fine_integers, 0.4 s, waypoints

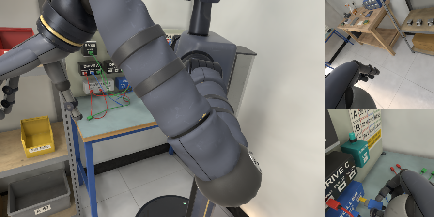R 261 -633 217, 36 -51 -78, -82 -57 0, 4, tips 16 33 124, 16 60 125, 7 45 63, -10 43 56, -22 42 51. L 389 471 481, 0 0 -100, -100 0 0, 96, tips 15 12 123, 21 -106 124, 4 -106 125, -13 -107 122, -28 -104 102. Base. Camera 209 787 666, -7 -89 -46, -100 3 9
26140,-63305,21663,24063,-12541,8411,432,1591,3334,12413,1577,6023,12469,694,4507,6332,-1014,4279,5633,-2178,4176,5126,38898,47056,48140,-22191,22228,-55,9600,1501,1198,12309,2111,-10565,12424,395,-10618,12530,-1256,-10691,12154,-2815,-10438,10222,0,0,0

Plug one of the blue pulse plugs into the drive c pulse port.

27486,-69519,20258,23324,-13437,8044,0,1728,4534,12068,1758,4859,12083,691,4513,6330,-982,4251,5640,-2130,4151,5157,38920,47018,48140,-22190,22229,-43,9600,1501,1197,12309,2112,-10565,12424,395,-10618,12530,-1257,-10691,12154,-2815,-10438,10222,-2,-2,-1
